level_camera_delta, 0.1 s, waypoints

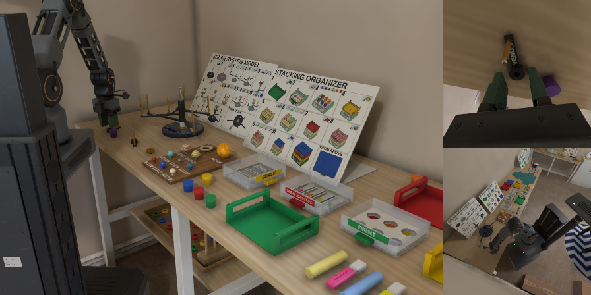R -466 489 1523, 0 100 0, 89 0 -45, 36. Base. Camera 1285, -1 37 93, 100 2 0

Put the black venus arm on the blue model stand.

R501509500500500500500 B500500500
